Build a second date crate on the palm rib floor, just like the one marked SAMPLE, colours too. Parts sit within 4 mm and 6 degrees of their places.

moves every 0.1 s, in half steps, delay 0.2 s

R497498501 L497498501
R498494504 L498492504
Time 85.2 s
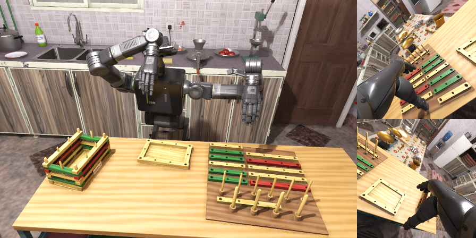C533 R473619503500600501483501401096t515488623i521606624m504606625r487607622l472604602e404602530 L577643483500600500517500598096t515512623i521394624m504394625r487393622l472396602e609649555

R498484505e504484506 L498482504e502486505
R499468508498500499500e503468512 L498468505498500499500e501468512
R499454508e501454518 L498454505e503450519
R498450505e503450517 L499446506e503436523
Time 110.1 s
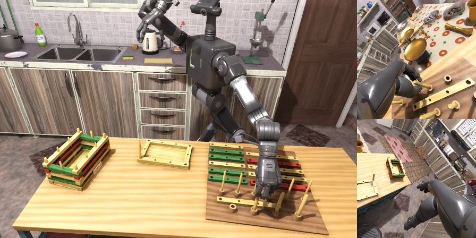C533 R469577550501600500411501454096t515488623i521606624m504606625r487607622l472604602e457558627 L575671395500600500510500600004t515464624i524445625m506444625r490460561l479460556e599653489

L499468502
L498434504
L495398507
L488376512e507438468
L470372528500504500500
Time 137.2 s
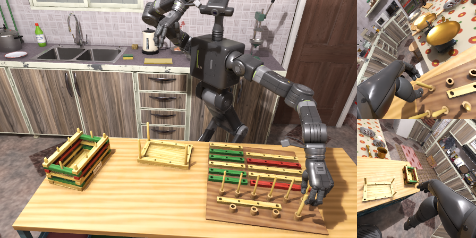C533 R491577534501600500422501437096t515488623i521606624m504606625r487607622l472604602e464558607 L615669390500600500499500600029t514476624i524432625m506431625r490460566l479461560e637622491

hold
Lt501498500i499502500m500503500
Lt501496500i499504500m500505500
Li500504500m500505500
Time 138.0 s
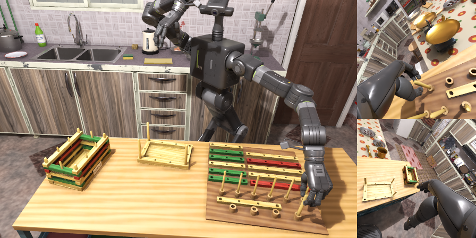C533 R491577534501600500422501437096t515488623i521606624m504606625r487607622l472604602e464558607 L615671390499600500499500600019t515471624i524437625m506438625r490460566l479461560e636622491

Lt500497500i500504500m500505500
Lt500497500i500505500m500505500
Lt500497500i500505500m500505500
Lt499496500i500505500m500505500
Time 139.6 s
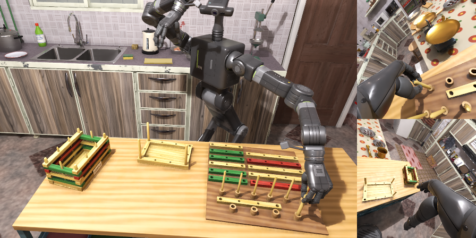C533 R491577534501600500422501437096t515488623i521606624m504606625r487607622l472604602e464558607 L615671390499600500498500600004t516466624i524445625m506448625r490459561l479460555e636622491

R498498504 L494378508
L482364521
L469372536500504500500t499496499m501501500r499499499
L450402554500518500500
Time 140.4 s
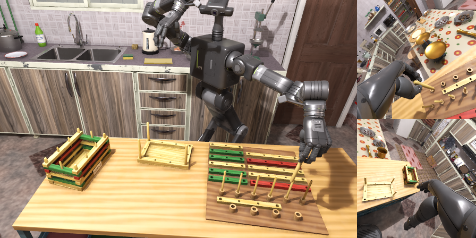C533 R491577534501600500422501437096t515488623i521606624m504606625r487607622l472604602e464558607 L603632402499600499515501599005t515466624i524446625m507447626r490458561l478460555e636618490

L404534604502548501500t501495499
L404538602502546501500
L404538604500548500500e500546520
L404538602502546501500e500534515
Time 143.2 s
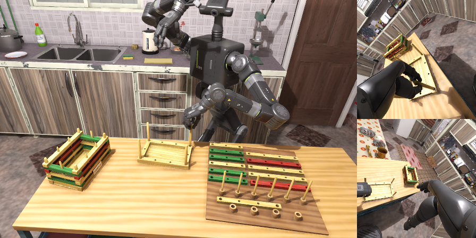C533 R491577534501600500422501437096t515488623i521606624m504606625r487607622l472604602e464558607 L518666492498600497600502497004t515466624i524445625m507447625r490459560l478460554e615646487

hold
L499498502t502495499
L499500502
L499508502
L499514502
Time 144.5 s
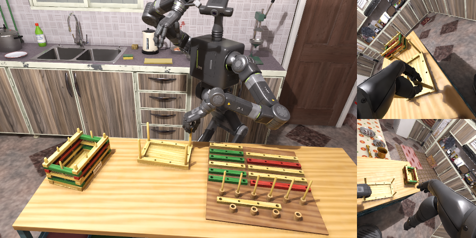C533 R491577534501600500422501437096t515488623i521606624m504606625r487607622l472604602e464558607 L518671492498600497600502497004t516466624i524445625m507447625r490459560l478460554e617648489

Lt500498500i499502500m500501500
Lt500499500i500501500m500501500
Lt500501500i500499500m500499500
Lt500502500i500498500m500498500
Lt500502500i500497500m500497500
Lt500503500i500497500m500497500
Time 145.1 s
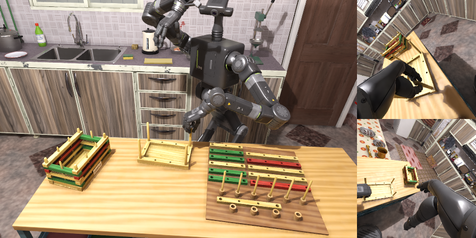C533 R491577534501600500422501437096t515488623i521606624m504606625r487607622l472604602e464558607 L518671492497600497600502497006t516467625i524444626m507447626r490459560l478460554e617648489

Lt500508500i500491500m500488500r500500502l500500502
Lt500509500i500489500m500487500l501501504
Lt499505500
Lt499501500r500500502
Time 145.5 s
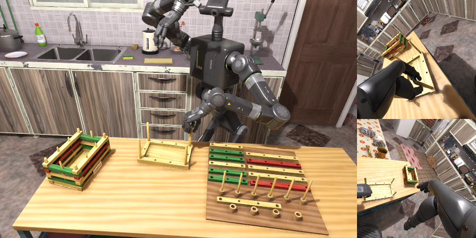C533 R491577534501600500422501437096t515488623i521606624m504606625r487607622l472604602e464558607 L518671492497600497600502497015t516471625i524440626m507441626r490459560l478460555e617648489

Lr500500502l500500502
Lr500500502
L499492502r500500502
L499478502
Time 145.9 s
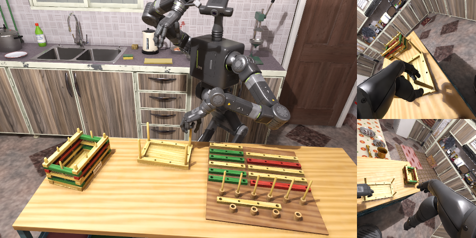C533 R491577534501600500422501437096t515488623i521606624m504606625r487607622l472604602e464558607 L518671492497600497600502497029t515476625i524431626m507432626r490459564l478461559e617648489

L503462499m499499500r500501501
L509452491500496500500r500501501
L517460477500484500500
L527482459503468499500
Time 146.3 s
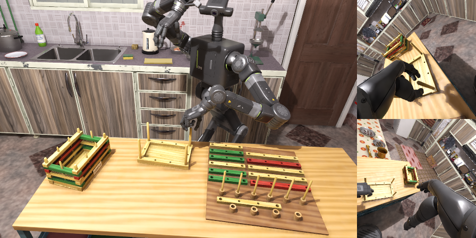C533 R491577534501600500422501437096t515488623i521606624m504606625r487607622l472604602e464558607 L518667492497600497600503497030t515476625i524431626m506431626r490459565l478461560e616647488

L537504446503454499500
L543516438502450501500e551478518
L544520434500448500500
L543524434501448498500
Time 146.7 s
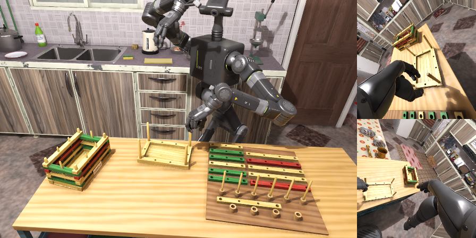C533 R491577534501600500422501437096t515488623i521606624m504606625r487607622l472604602e464558607 L524664482498600498598502521030t515476625i524431626m506431626r490460566l478461560e622641488

L543524434501448498500
L543522434500448500500
L544522434500448500500
L544524434501448498500
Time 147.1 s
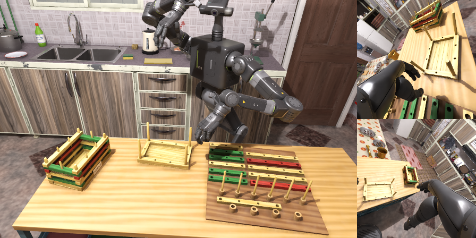C533 R491577534501600500422501437096t515488623i521606624m504606625r487607622l472604602e464558607 L533669468499600499584502555030t515476625i524431626m506431626r490460566l478461560e630639491

L544524434501448498500
L544522434501448498500
L544520434500448500500
L543522434500448500500
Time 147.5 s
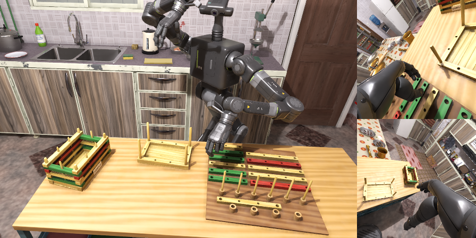C533 R491577534501600500422501437096t515488623i521606624m504606625r487607622l472604602e464558607 L542674454499600500558501581030t515476625i524431626m506431626r490460566l478461560e633641494

L541526437501450498500
L535532446501454498500
L525542459501464498500
L515548476498482499500
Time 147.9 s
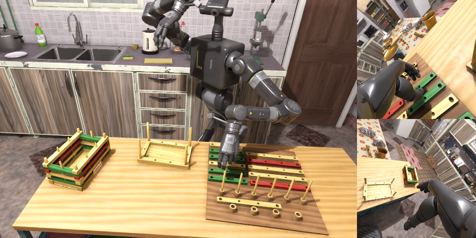C533 R491577534501600500422501437096t515488623i521606624m504606625r487607622l472604602e464558607 L551680441499600501526500596030t515476625i524431626m506431626r490460566l478461560e631644495

L507538490
L503518499
hold
L498498504500500500500
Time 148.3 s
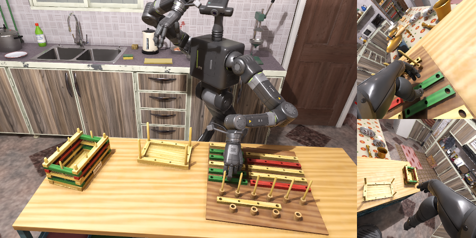C533 R491577534501600500422501437096t515488623i521606624m504606625r487607622l472604602e464558607 L554688436500600500515500599030t515476625i524431626m506431626r490460566l478461560e629649496

hold
L499502502
L498520499
L498538499
L497538501
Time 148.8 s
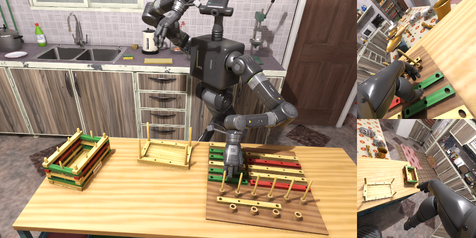C533 R491577534501600500422501437096t515488623i521606624m504606625r487607622l472604602e464558607 L554688436500600500515500599030t515476625i524431626m506431626r490460566l478461560e629649496

L499528502
hold
L499502502
hold
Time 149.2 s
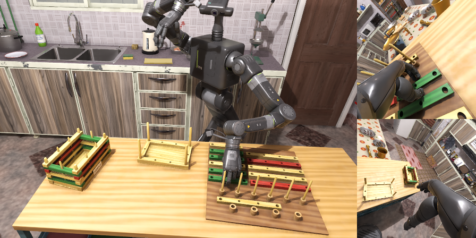C533 R491577534501600500422501437096t515488623i521606624m504606625r487607622l472604602e464558607 L554696436500600500515500599030t515476625i524431626m506431626r490460566l478461560e628652498

Lt500494500i500507500m500506500
hold
Lt500494500i500507500m500506500
Lt500497500i500502500m500506500
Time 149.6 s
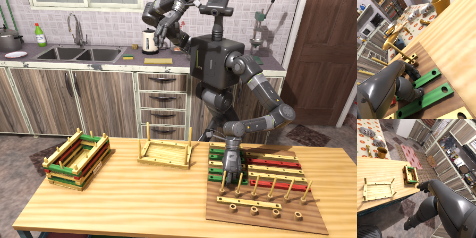C533 R491577534501600500422501437096t515488623i521606624m504606625r487607622l472604602e464558607 L554696436500600500515500599024t515473625i524434626m506434626r490460566l478461560e628653498

Lt500498499i499503499m500501499
Lt500493498i499505498m500502498
Lt501489497i499506498m500504498r500500497l501500498
Lt502486496i499507498m500506498
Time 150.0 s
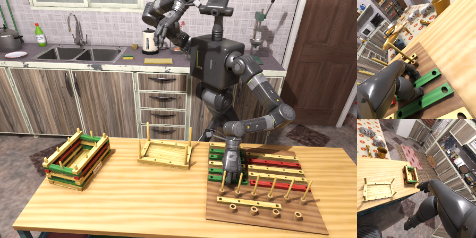C533 R491577534501600500422501437096t515488623i521606624m504606625r487607622l472604602e464558607 L554696436500600500515500599019t515472625i524437626m506437626r490460566l478461560e628653498

Lr500500497l501499497
Lr500500497
Ll501500498
Lt501488497r500500497l500500498
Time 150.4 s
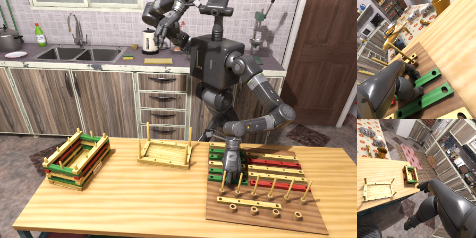C533 R491577534501600500422501437096t515488623i521606624m504606625r487607622l472604602e464558607 L554696436500600500515500599017t515470624i524438626m506437625r490460563l479460557e628653498

hold
Lr500499497l500500498
hold
Lr500499498l500499498
L500498500
hold
Lr500499499l500499499
hold
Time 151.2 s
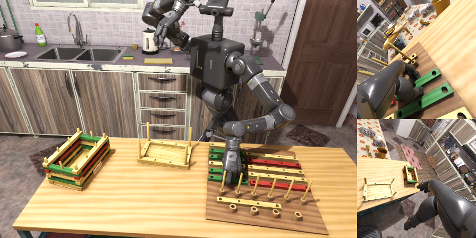C533 R491577534501600500422501437096t515488623i521606624m504606625r487607622l472604602e464558607 L554696436500600500515500599017t515470624i524438626m506437625r490459557l478459552e628653498

hold
L499466502r499499499l500500499
L498434504
L494396504
L487382510
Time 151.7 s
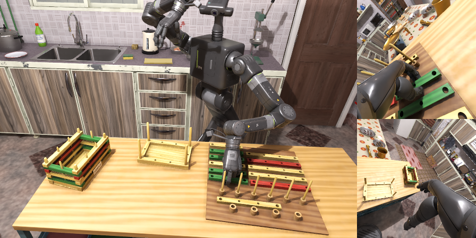C533 R491577534501600500422501437096t515488623i521606624m504606625r487607622l472604602e464558607 L554693435499600500515500599017t515470624i524438626m506437625r490457556l478458551e628652498

L470376519500502500500
L451386531500508500500
L440414537501526498500
L430438539500542500500
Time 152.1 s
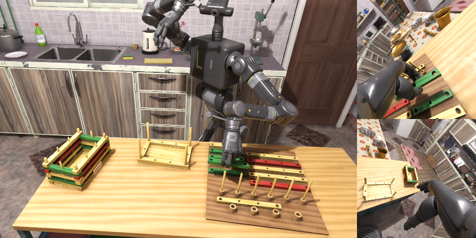C533 R491577534501600500422501437096t515488623i521606624m504606625r487607622l472604602e464558607 L550670438499600500515500599017t515470624i524438626m506437625r489457556l478458551e626645492

L421464544502552501500
L409476552502556501500
L402488557502554501500
L393496564501554503500
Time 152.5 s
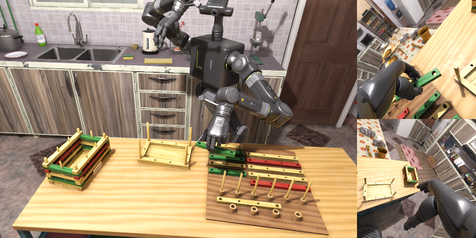C533 R491577534501600500422501437096t515488623i521606624m504606625r487607622l472604602e464558607 L536659446500600500543500590017t515470624i524438626m506437625r489457556l478458551e618643486

L391500563501554503500
L389500562499554502500
L392500561499554502500
L393500564499554502500
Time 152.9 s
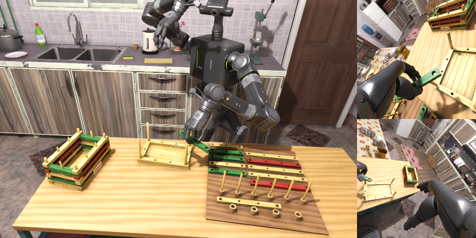C533 R491577534501600500422501437096t515488623i521606624m504606625r487607622l472604602e464558607 L514658459500600501574499567017t515470624i524438626m506437625r489457556l478458551e603647484

L393500564501554503500
L391500563501554503500
L391500563501552503500
L391500563499554502500
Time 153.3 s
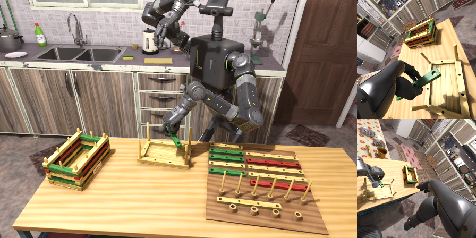C533 R491577534501600500422501437096t515488623i521606624m504606625r487607622l472604602e464558607 L492659471500600501594500534017t515470624i524438626m506437625r489457556l478458551e585649484

L393500564499554502500
L402500559499550502500
L425508546501538503500
L452516529501524503500
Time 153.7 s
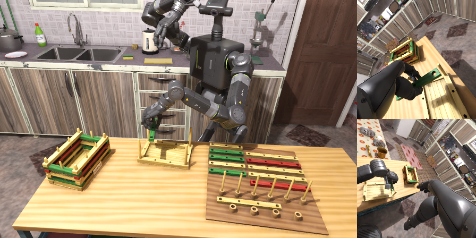C533 R491577534501600500422501437096t515488623i521606624m504606625r487607622l472604602e464558607 L470659484500600502600500497017t515470624i524438626m506437625r489457556l478458551e565648486

L479514513
L494504504499502502500
hold
hold
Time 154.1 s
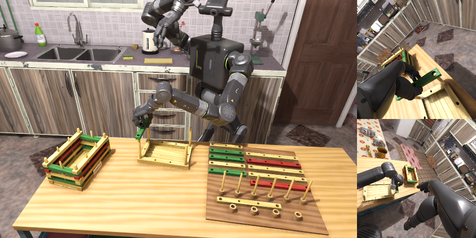C533 R491577534501600500422501437096t515488623i521606624m504606625r487607622l472604602e464558607 L461662489499600502598501482017t515470624i524438626m506437625r489457556l478458551e554647490

hold
hold
Lt502487497
L503496503
hold
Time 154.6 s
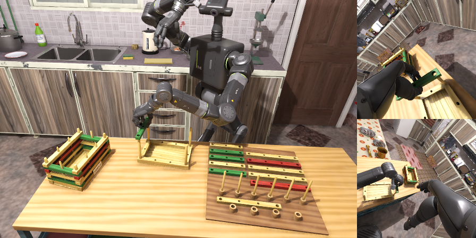C533 R491577534501600500422501437096t515488623i521606624m504606625r487607622l472604602e464558607 L461662489499600502598501482017t515470624i524438626m506437625r489457556l478458551e554647490

hold
hold
L499500502498502499500
L499502502496502500500
L499504502
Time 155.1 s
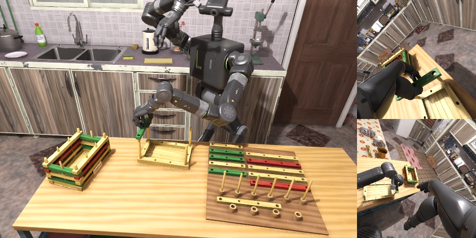C533 R491577534501600500422501437096t515488623i521606624m504606625r487607622l472604602e464558607 L461662489499600502598501482017t515470625i524438626m506437625r489457556l478458551e555647490

L501504503
hold
hold
hold
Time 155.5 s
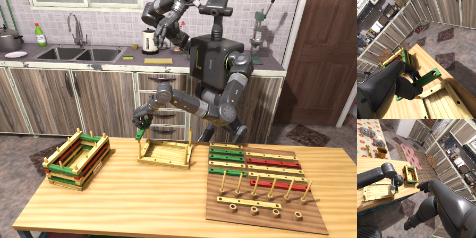C533 R491577534501600500422501437096t515488623i521606624m504606625r487607622l472604602e464558607 L461663488499600500598501481017t515470625i524438626m506437625r489457556l478458551e555647490

L500506504498500499500
L498512504
L498510504
hold
L501498503
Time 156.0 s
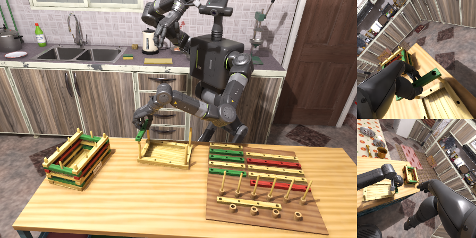C533 R491577534501600500422501437096t515488623i521606624m504606625r487607622l472604602e464558607 L461665489499600499598500481017t515470625i524438626m506437625r489457556l478458551e555648490

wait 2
L501514503
L504534502500498500500
L504554502
L502560501
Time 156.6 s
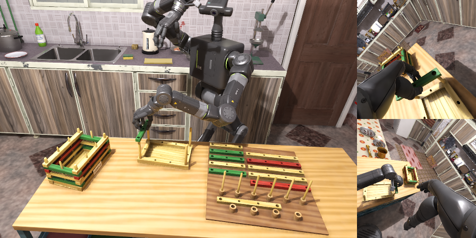C533 R491577534501600500422501437096t515488623i521606624m504606625r487607622l472604602e464558607 L461666489499600499598501481017t515470625i524438626m506437625r489457556l478458551e555648490

L499566502
L499568502
L501566503
L501560503
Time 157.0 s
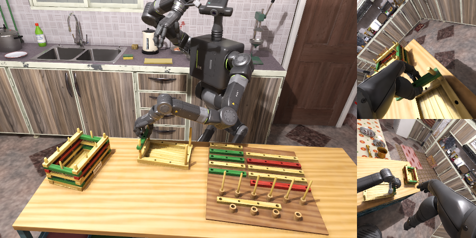C533 R491577534501600500422501437096t515488623i521606624m504606625r487607622l472604602e464558607 L461679488499600500598500482017t515470625i524438626m506437625r489457556l478458551e558654493

L501542503
L501526503
hold
L501502503
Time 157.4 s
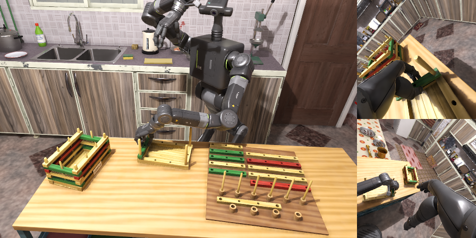C533 R491577534501600500422501437096t515488623i521606624m504606625r487607622l472604602e464558607 L461691488500600500598500482017t515470625i524438626m506437625r489457556l478458551e560658495

hold
hold
hold
L499498502
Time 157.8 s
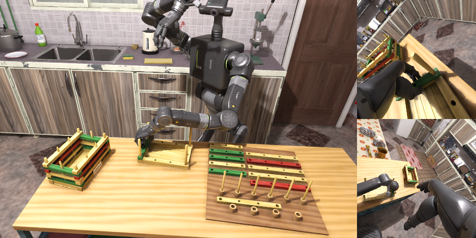C533 R491577534501600500422501437096t515488623i521606624m504606625r487607622l472604602e464558607 L461692488499600500598501482017t515470625i524438626m506437625r489457556l478458551e560659496

L497498503
hold
Lt501490497i500505499m500504498
Lt500497499i500502499m500501499
Lt500501500i500499500m500499500
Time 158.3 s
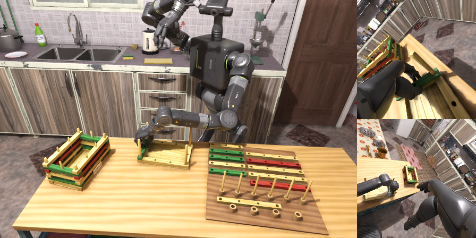C533 R491577534501600500422501437096t515488623i521606624m504606625r487607622l472604602e464558607 L461692488499600500598500482017t515470625i524438626m506437625r489457556l478458551e559659496

Lt500501500m500499500
Lt500502500i500498500m500498500
Lt500502500i500497500m500497500
Lt500505500i500494500m500494500r500501501l500501501
Lt500505500i499493500m500494500r500501502
Lr500502506l501502505
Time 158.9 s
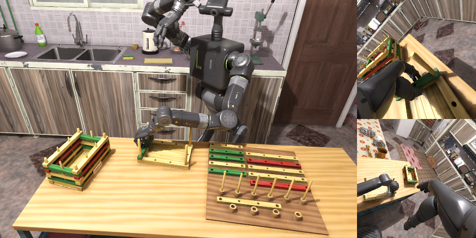C533 R491577534501600500422501437096t515488623i521606624m504606625r487607622l472604602e464558607 L461693488499600500598500482023t515473625i524435626m506435625r489457556l478458551e559659496

Lr500501504l501501504
Ll501502504
Lr501502503l501501503
L501496503r501502503
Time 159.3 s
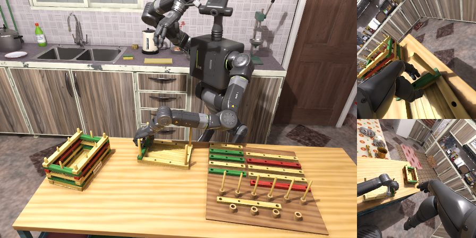C533 R491577534501600500422501437096t515488623i521606624m504606625r487607622l472604602e464558607 L461693488499600500598501482034t515478625i523428626m506429625r490459561l478461555e559659496

L501484503r500501503l501500502
L502468501t500498500i500501500r500499503l500499502
L502446501t501494499i500503499m500502499r500499501l500499501
L506428501t500498500i500502500m500502500r500499501l500500501
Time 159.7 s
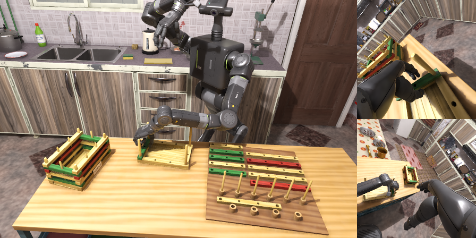C533 R491577534501600500422501437096t515488623i521606624m504606625r487607622l472604602e464558607 L461691488499600500598501482034t515478625i523428626m506429625r490461564l479462558e559658496

L518402495
L534388487500496500500
L553396480500484500500
L565420476500470500500
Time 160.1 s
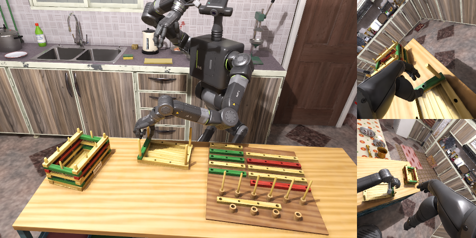C533 R491577534501600500422501437096t515488623i521606624m504606625r487607622l472604602e464558607 L463675487499600499598501482030t515475625i523430626m506431625r490460566l479461560e559654492

L577444470501456498500
L584460467501448498500
L592478464501446498500
L600488461501446498500
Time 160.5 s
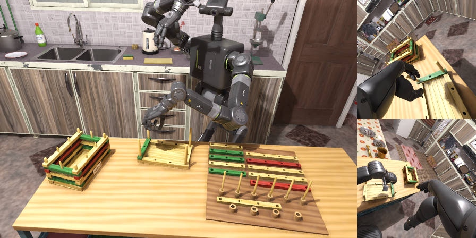C533 R491577534501600500422501437096t515488623i521606624m504606625r487607622l472604602e464558607 L477660481499600499600501506030t515476625i523430626m506431625r490460566l479461560e568650486

L606496457501446498500
L609498456500446500500
L610500455500444500500
L612498455501444498500
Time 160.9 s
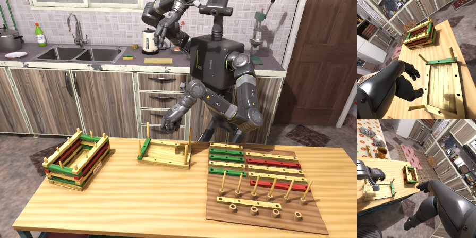C533 R491577534501600500422501437096t515488623i521606624m504606625r487607622l472604602e464558607 L497658472499600499590501543030t515476625i523430626m506431625r490460566l479461560e585650484

L611498457501446498500
L610500455501446498500
L607502456501446498500
L602504458501446498500e579466513
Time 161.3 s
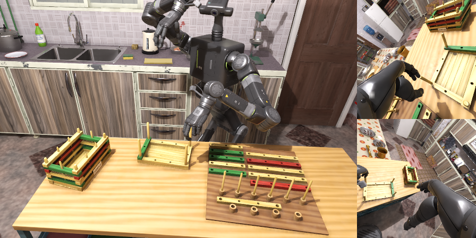C533 R491577534501600500422501437096t515488623i521606624m504606625r487607622l472604602e464558607 L520658463499600500567501574030t515476625i523430626m506431625r490460566l479461560e604648485

L595514463501446498500
L584528467501448498500
L574550471501456498500
L569570474501464498500
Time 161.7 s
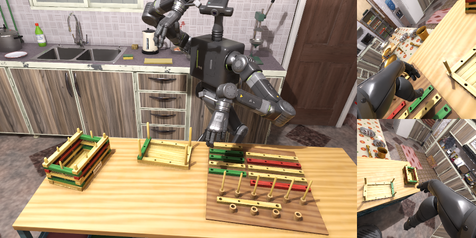C533 R491577534501600500422501437096t515488623i521606624m504606625r487607622l472604602e464558607 L540661454499600500535500594030t515476625i523430626m506431625r490460566l479461560e621642488

L555594479
L540606485498492499500
L520590494
L507564499
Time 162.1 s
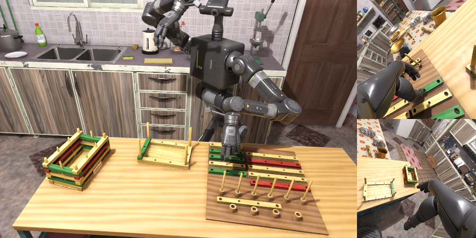C533 R491577534501600500422501437096t515488623i521606624m504606625r487607622l472604602e464558607 L553676448500600501515499599030t515476625i523430626m506431625r490460566l479461560e631643494

L499532502
hold
hold
hold
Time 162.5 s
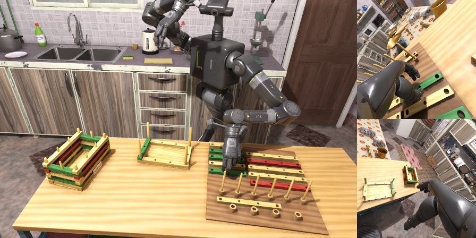C533 R491577534501600500422501437096t515488623i521606624m504606625r487607622l472604602e464558607 L555688448500600500514500599030t515476625i523430626m506431625r490460566l479461560e633649500

hold
hold
L497498501
L496498500
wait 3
